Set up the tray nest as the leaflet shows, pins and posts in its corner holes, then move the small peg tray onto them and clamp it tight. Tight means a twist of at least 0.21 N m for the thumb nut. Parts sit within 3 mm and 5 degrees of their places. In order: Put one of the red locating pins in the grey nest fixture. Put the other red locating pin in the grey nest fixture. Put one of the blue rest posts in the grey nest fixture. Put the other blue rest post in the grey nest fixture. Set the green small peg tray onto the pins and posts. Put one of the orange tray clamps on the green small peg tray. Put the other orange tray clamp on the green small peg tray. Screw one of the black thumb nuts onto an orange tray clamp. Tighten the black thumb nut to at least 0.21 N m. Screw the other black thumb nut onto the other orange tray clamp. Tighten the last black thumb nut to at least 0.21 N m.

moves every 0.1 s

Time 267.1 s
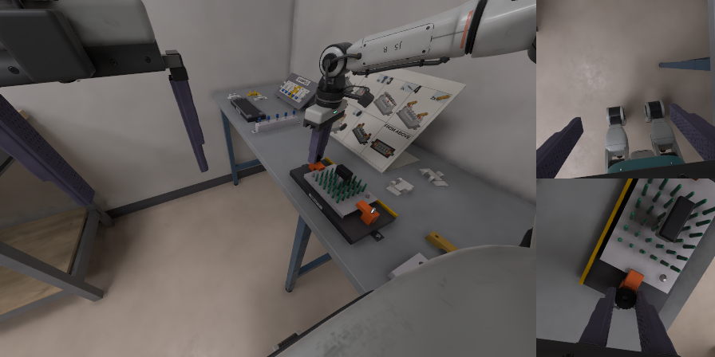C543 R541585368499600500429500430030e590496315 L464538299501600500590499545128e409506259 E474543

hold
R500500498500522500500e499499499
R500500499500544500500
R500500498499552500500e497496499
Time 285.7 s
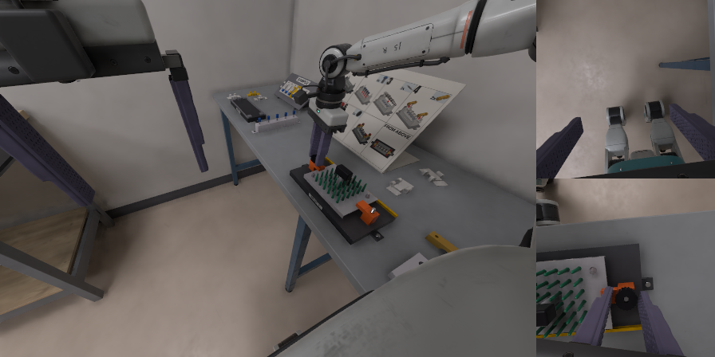C543 R541586371501600501472500596038e590496316 L464538299501600500590499545128e409506259 E474543

R500500500500476500500
hold
hold
R499500500500500500493
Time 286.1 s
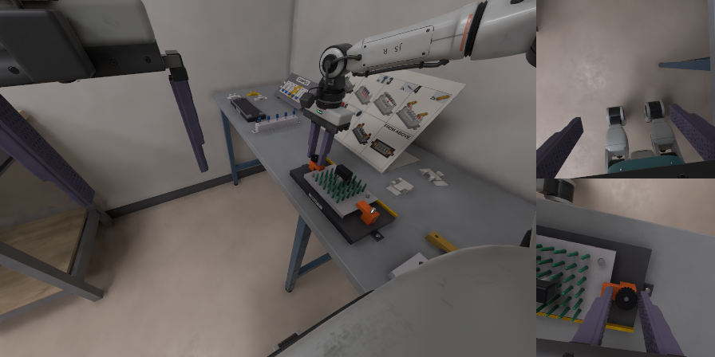C543 R541586371501600501452500588038e591497316 L464538299501600500590499545128e409506259 E474543

hold
R500500500
R501500500500500500493
hold
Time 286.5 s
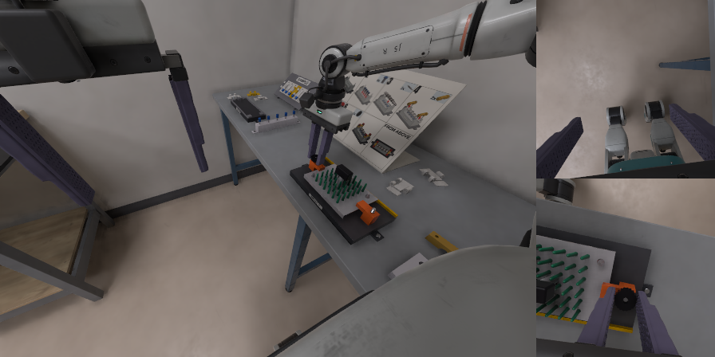C543 R541586371500600501452500588031e591497316 L464538299501600500590499545128e409506259 E474543

R500500500500500500493
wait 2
R501500500500506500500
R501500500500511500500
R500500500500509500500
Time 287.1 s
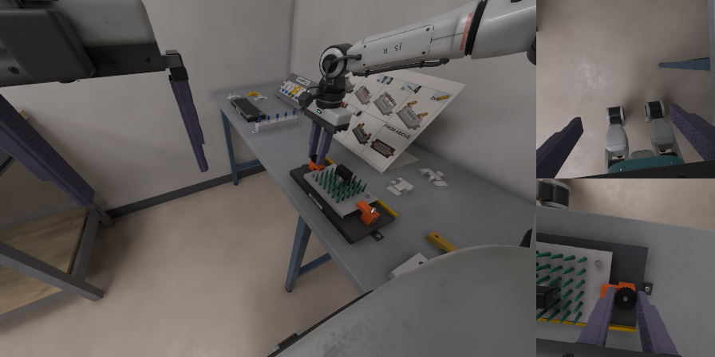C543 R541586371500600501460500592031e591497316 L464538299501600500590499545128e409506259 E474543

hold
hold
R500500500500507500500
R500500500500511500500e501501500
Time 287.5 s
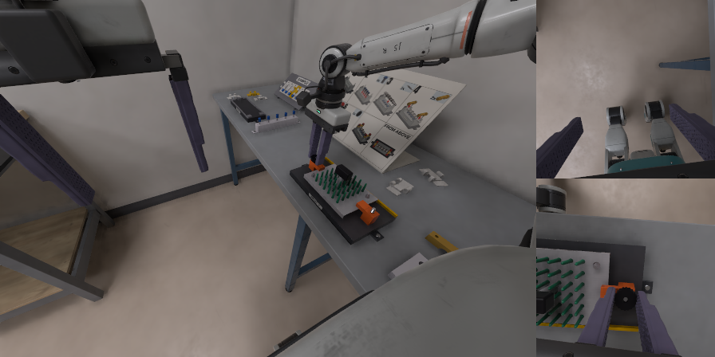C543 R541586371501600501466500594031e590496316 L464538299501600500590499545128e409506259 E474543

R500500499500508500500
hold
R500500500500501500500
hold
R500500500500502500500
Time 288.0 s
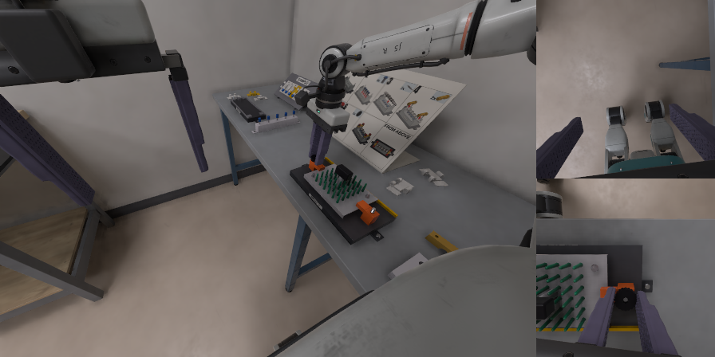C543 R541586371500600501471499596031e590497316 L464538299501600500590499545128e409506259 E474543

R500500500500506500500
R500500500500510500500
R500500500500508500500
hold
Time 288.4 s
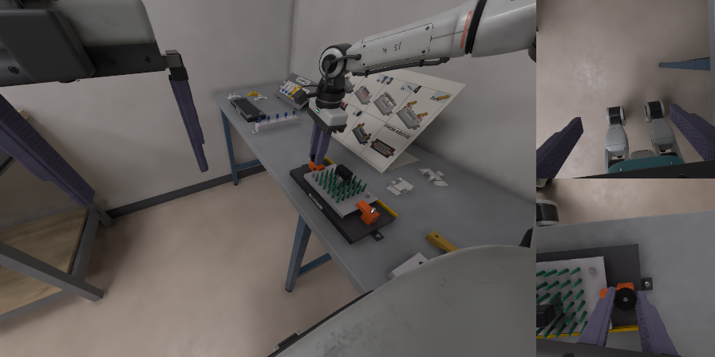C543 R541586371501600501481499598031e590496316 L464538299501600500590499545128e409506259 E474543

hold
R500500500500506500500
R500500500500511500500
R500500500500508500500
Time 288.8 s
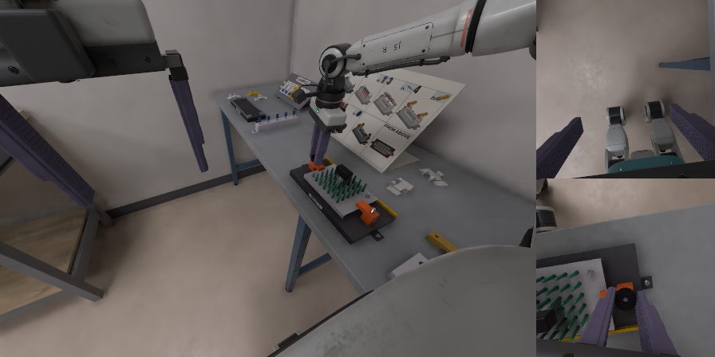C543 R541586371501600501489499599030e589496315 L464538299501600500590499545128e409506259 E474543

hold
R500500500500501500492
hold
hold
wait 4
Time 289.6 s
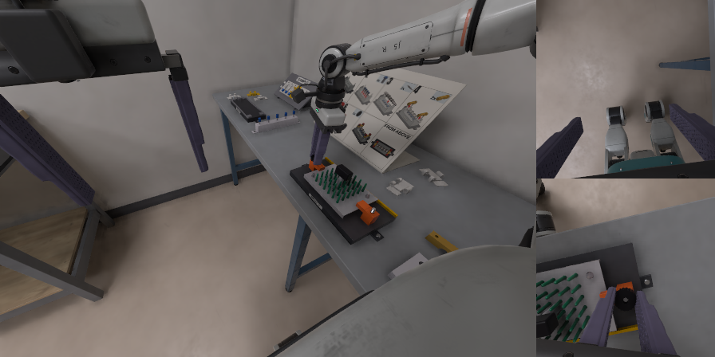C543 R541586371501600501492499600029e589495315 L464538299501600500590499545128e409506259 E474543

R500500500500505500500
R500500500500510500500
R500500500500509500500
hold
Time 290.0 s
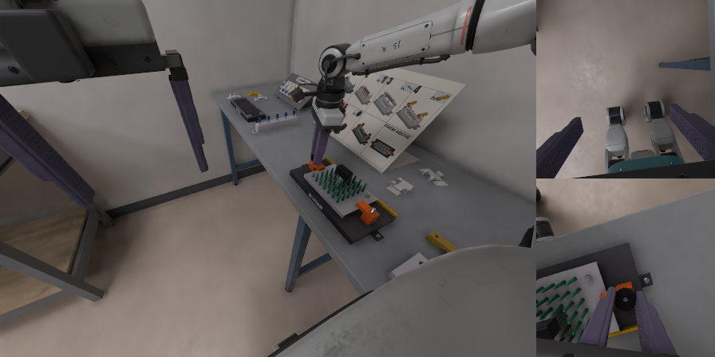C543 R541586371501600501500499600029e589495315 L464538299501600500590499545128e409506259 E474543

hold
R500500500500508500500
R500500499500513500500
hold
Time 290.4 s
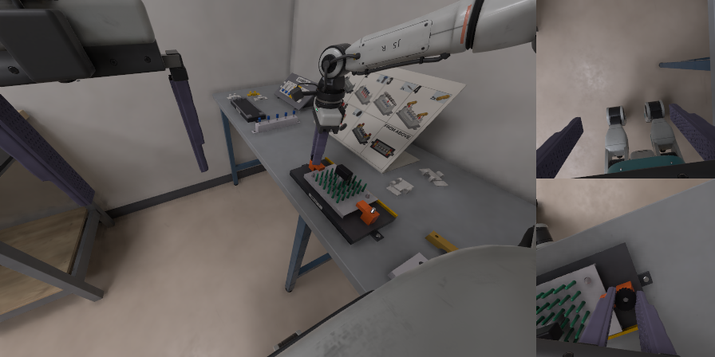C543 R541586371501600501509499600029e588494315 L464538299501600500590499545128e409506259 E474543

R501500499500504500500
hold
hold
R501500499499502500525
hold
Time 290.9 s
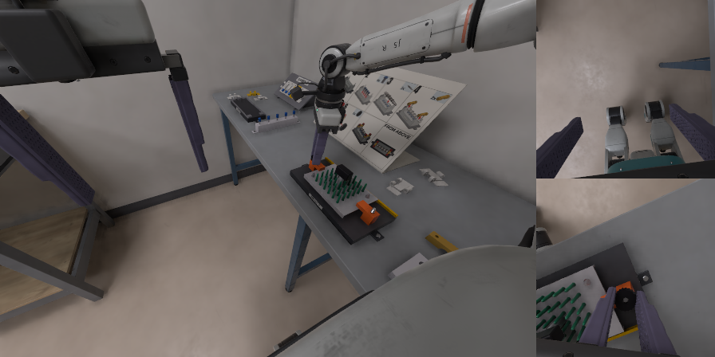C543 R541586371501600501511499599029e588494315 L464538299501600500590499545128e409506259 E474543

hold
R500499500
hold
hold
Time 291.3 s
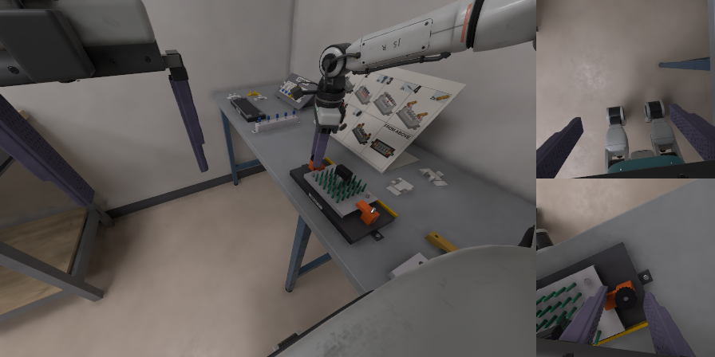C543 R542585371501600500513500599054e588494315 L464538299501600500590499545128e409506259 E474543

R500497500500499500500
R500490500500497500500
R500485500500496500500
R499484500500495500500
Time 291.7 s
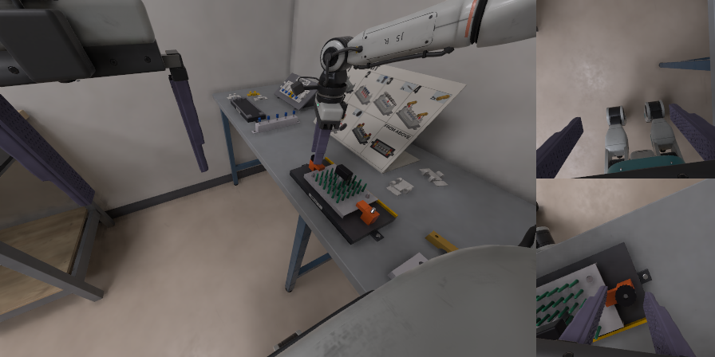C543 R542582371501600500509500600054e588493314 L464538299501600500590499545128e409506259 E474543

R501483497500492500500
R504481493500487500500e511498493
R506480491500483500500
R505481490500482500500
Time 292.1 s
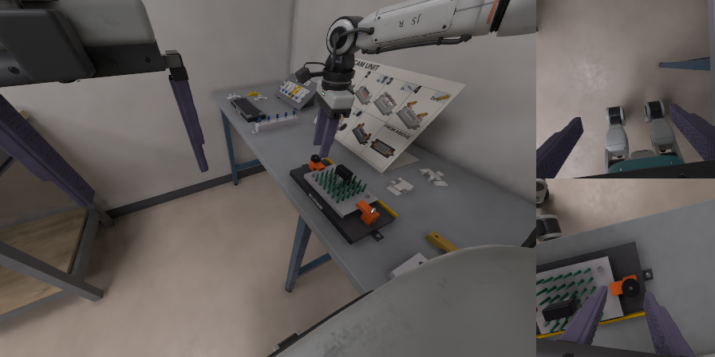C543 R543574369500600500491500600054e592492311 L464538299501600500590499545128e409506259 E474543

R505481490500482500500
R505481490500482500500
R505481490500482500500
R505482490500482500500
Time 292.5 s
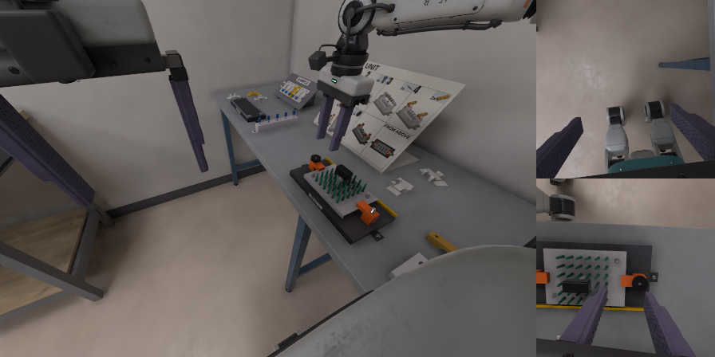C543 R544565364500600501464499593054e597491307 L464538299501600500590499545128e409506259 E474543

R504486492500486499500
R502493496499493499500
hold
hold
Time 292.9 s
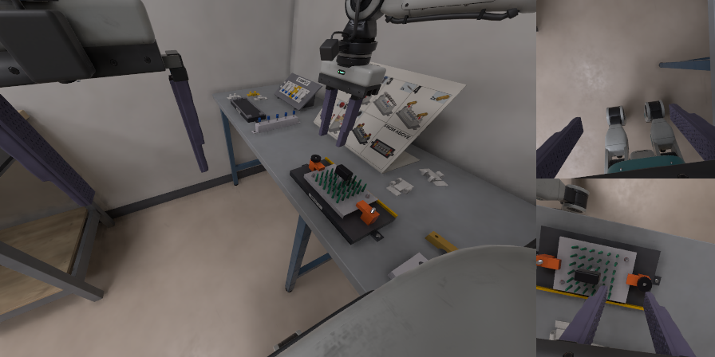C543 R545561362500600500452500588054e598490306 L464538299501600500590499545128e409506259 E474543

hold
B497500496
B487500486
B474501470
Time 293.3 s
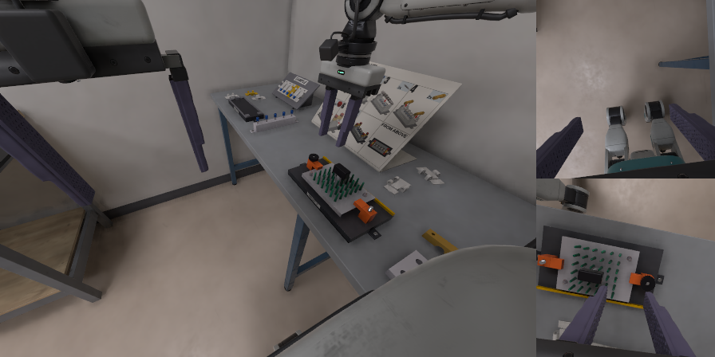C543 R545562362501600500452500588054e598490306 L464538299501600500590499545128e409506259 E474543

R502499498 B462502455
R502499498 L502499498 B452502444
B445503436
R502499499 L501499500 B442504431
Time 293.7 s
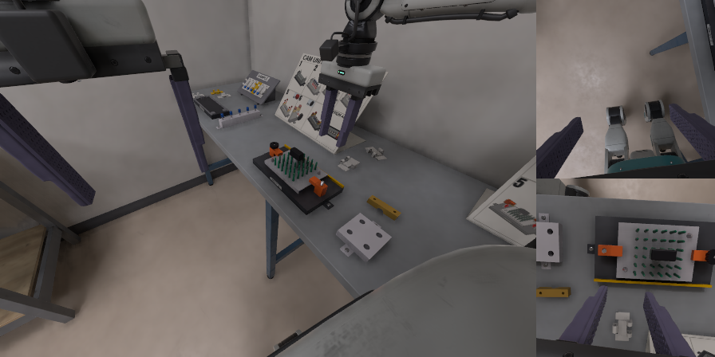C543 R545562362501600500452500588054e598490306 L464538299501600500590499544128e409506259 E474543

R501499499 B442504430
L500500500 B445503434
B451503441
B460502452
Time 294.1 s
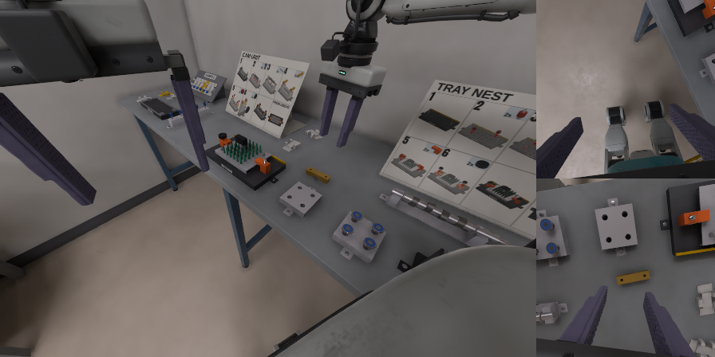C543 R545562362500600500452500588054e598490306 L464538299501600500590499544128e409506260 E474543

B471501465
R498501501 L498501501 B484500481
R498501502 L498501501
R497501502 L497501501
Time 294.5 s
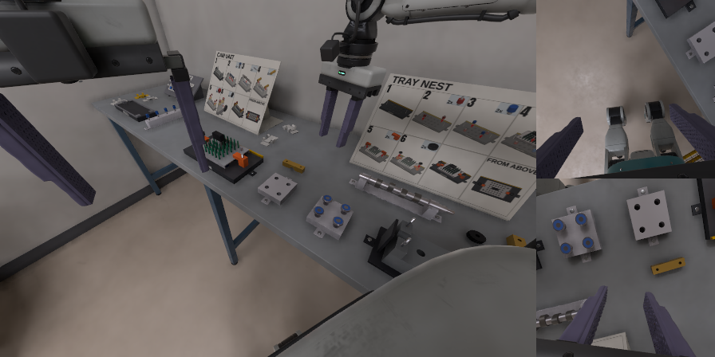C543 R545562362500600501452499588054e598490306 L464538299501600500590499545128e409506260 E474543

R498500501500500500500
hold
hold
hold
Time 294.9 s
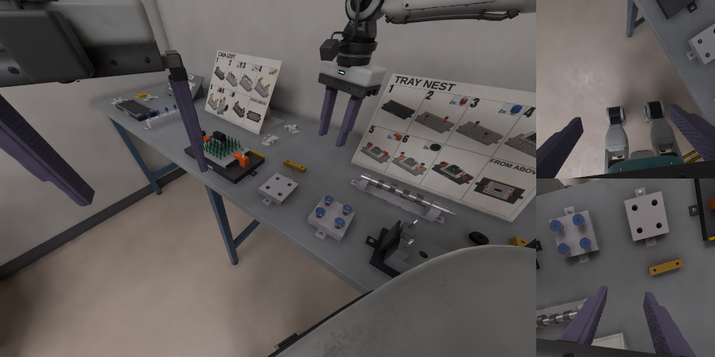C543 R545562362500600501452499588054e598490306 L464538299501600500590499545128e409506259 E474543

hold
R510500493500493500500
R521501487500486500500
R526501484500483500500
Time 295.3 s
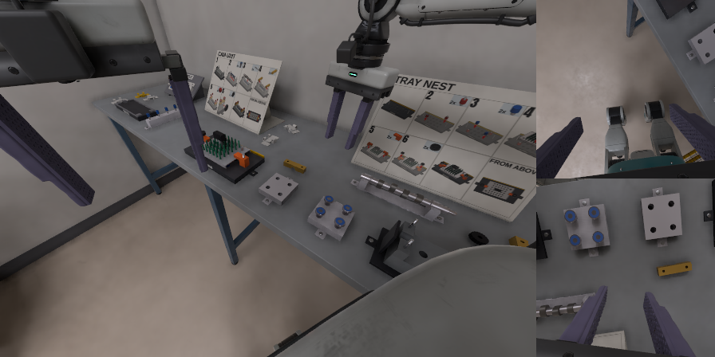C543 R551562358500600501441499580054e603492304 L464538299501600500590499545128e409506259 E474543

R525502484500483500500
R524502484500483500500
R524501485500483499500
R524501485499483499500
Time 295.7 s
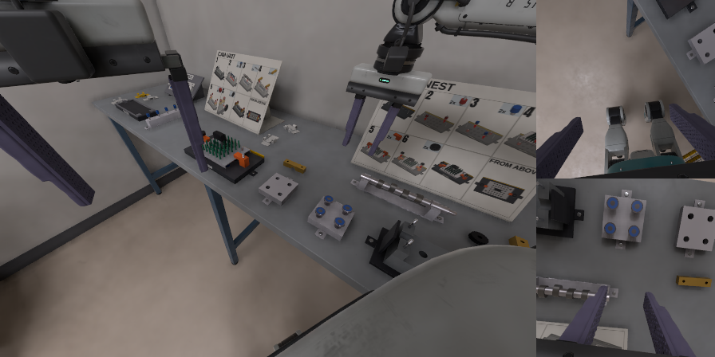C543 R561562351500600502422499562054e615500298 L464538299501600500590499545128e409506259 E474543

R524502484499484499500
R524502484500484499500e522532491
R525501484500483499500
R526501484499483499500e517534491
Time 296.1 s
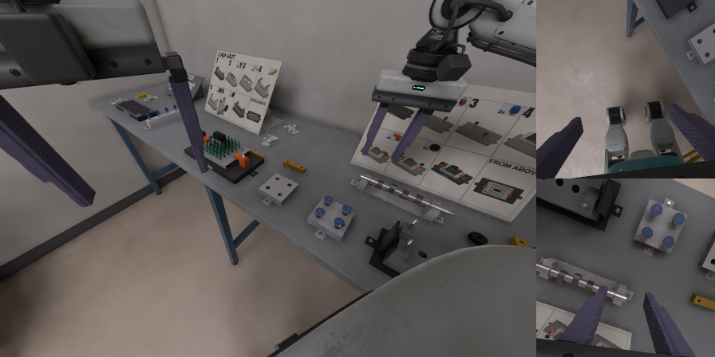C543 R572563344499600501409499541054e625514293 L464539299501600500590499545128e408506259 E474543

R524502485499485499500e513534492
R517501489499489499500
R511501493499493499500e503519499
R508500495500495499500e502508498
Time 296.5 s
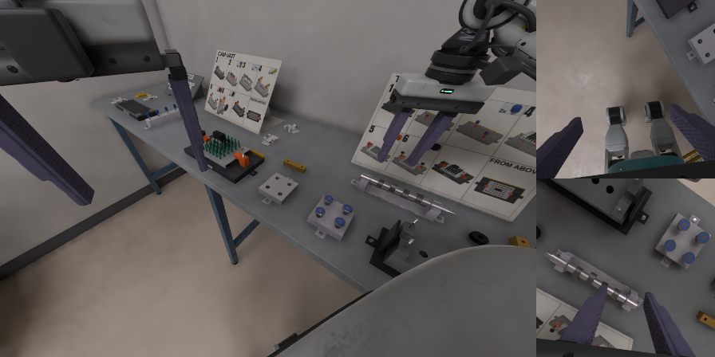C543 R578563339499600501403499526054e629527292 L464538299501600500590499545128e409505259 E474543

R507499495500495499500e504500493
R507499495500495500500e505492489
R507501494499495500500
R509501494500495500500
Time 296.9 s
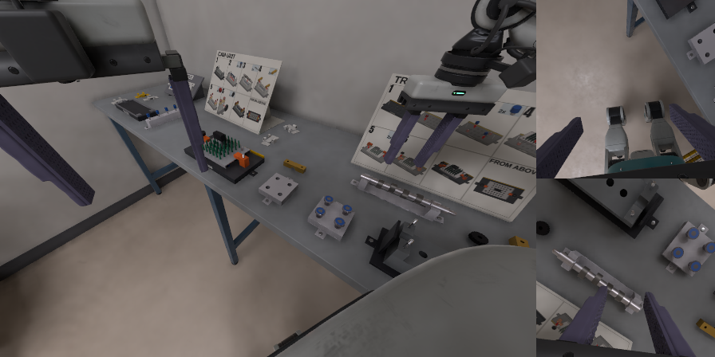C543 R581563337500600501402499518054e630525287 L464538299501600500590499544128e409506259 E474543

R515503490500490500500e507473470
R520504487500486500500
R523504485500484500500
R523505485500484500500
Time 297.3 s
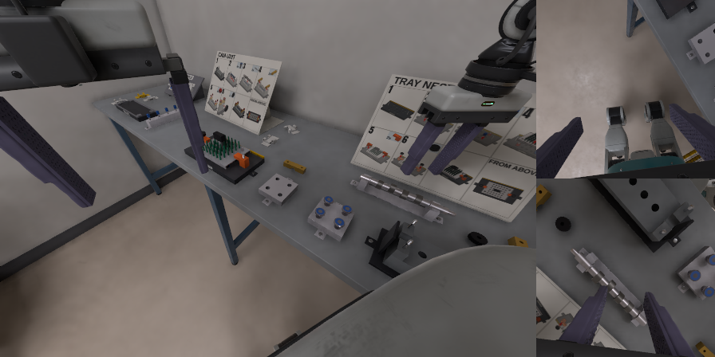C543 R590566331500600501400500497054e634516273 L464539299501600500590499545128e408506259 E474543

R524505485500484500500
R523505484500483500500
R523504484500483500500
R523504485500484500500
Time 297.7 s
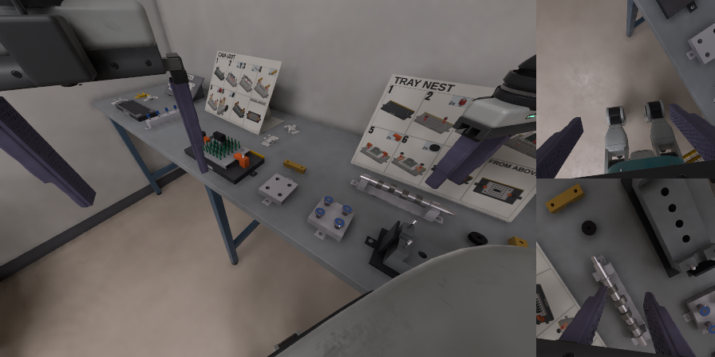C543 R600568324499600501404499473054e635513259 L464539299501600500590499545128e408506259 E474543

R524505485499484499500
R524505485499484499500
R524504485500484500500
R523504485500483500500
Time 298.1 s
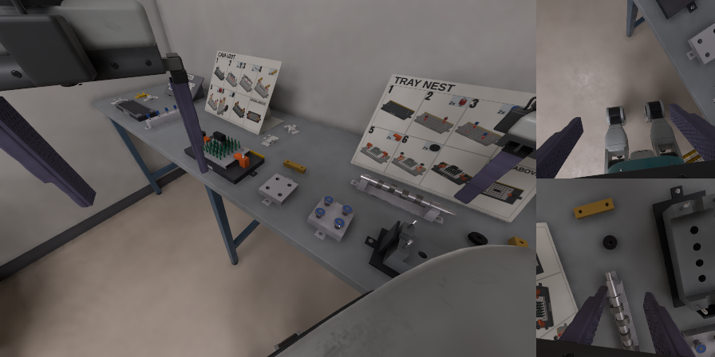C543 R611570317499600501413499450054e635514248 L464539299501600500590499545128e408506259 E474543

R523504485500483499500e499508480
R523506486500484499500
R523513486500486500500
R523519485500487500500
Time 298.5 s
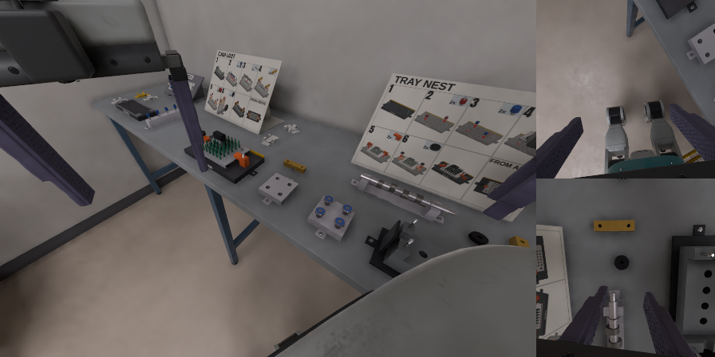C543 R621574310498600501427499431054e634517239 L464538299501600500590499545128e409506259 E474543

R523522485500487499500
R521520487499489499500
R513512493499494500500
R504503498500498500500
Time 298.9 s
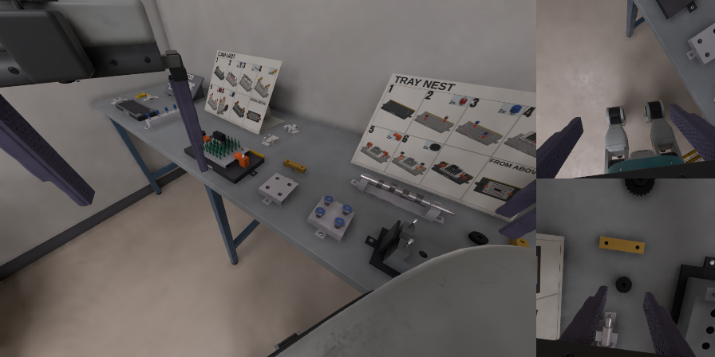C543 R629581306498600500437499422054e633519233 L464538299501600500590499545128e409506259 E474543

hold
hold
R500500500
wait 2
R500500501
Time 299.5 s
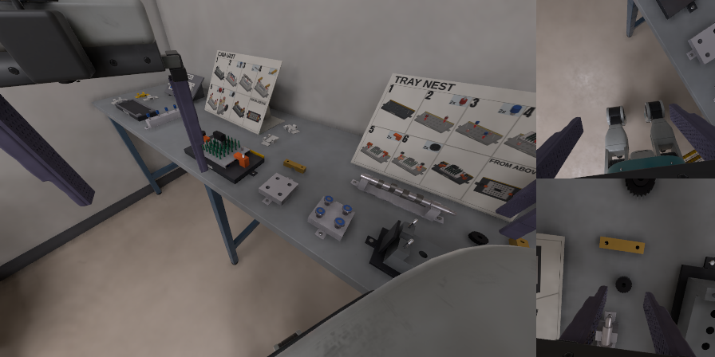C543 R628581306499600500437499422054e633519232 L464538299501600500590499545128e409506259 E474543

hold
hold
hold
R500509500500500500492
R500519500
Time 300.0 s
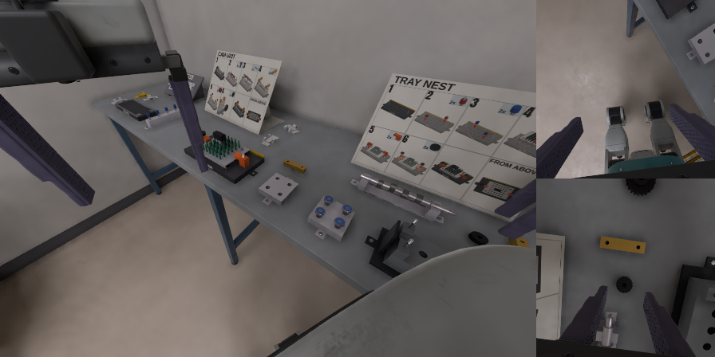C543 R629582306499600500437499422054e633519233 L464538299501600500590499545128e409506259 E474543

R500523501
R500523501e501507500
R499523501
R500522501
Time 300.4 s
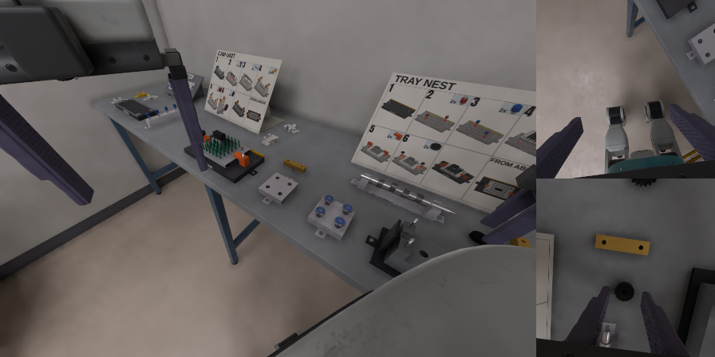C543 R628592306499600500437499422046e634521233 L464538299501600500590499545128e409505259 E474543

R500516501
R500510500
R499507500
R499506500
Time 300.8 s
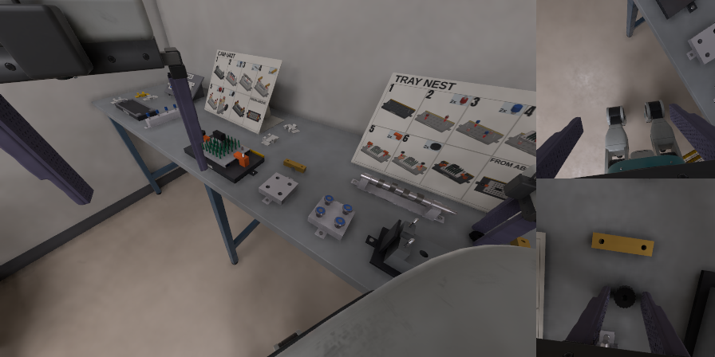C543 R628597306499600500437499422046e634522233 L464538299501600500590499545128e409505259 E474543

R500504500
hold
hold
R500500500500500500460
R500500500500500500460
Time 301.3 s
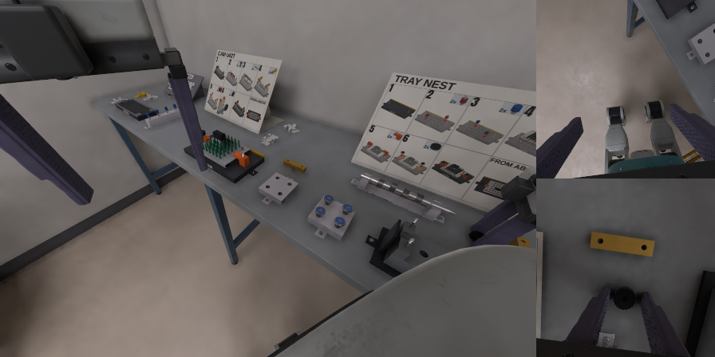C543 R628598306499600500437499422046e634522233 L464538299501600500590499545128e409505259 E474543

R500500500500500500460
R500500500500500500464
hold
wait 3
R500496500
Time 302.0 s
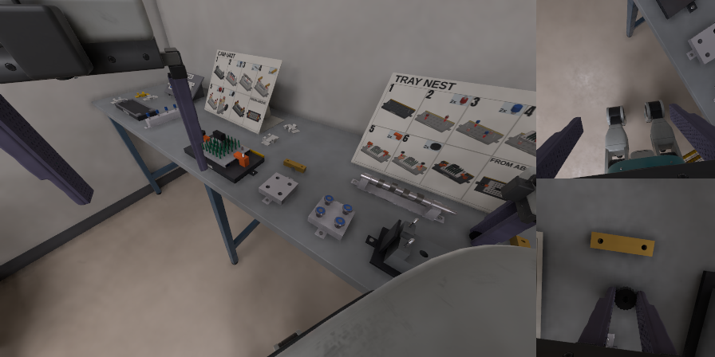C543 R628598306499600500437499422031e634522233 L464538299501600500590499545128e409505259 E474543

R500491500
R501489500
R501489500500499500500e500501499
R500484500500496500500
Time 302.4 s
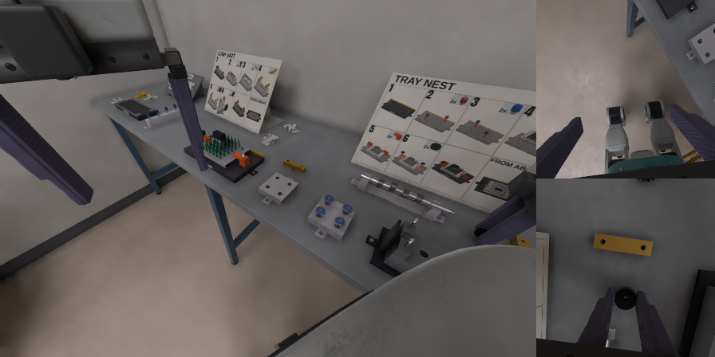C543 R628594306499600500437500422031e634522233 L464538299501600500590499545128e409505259 E474543

R500478500500493500500
R500475500500491500500
R499475501500490500500
R498477502499488500500
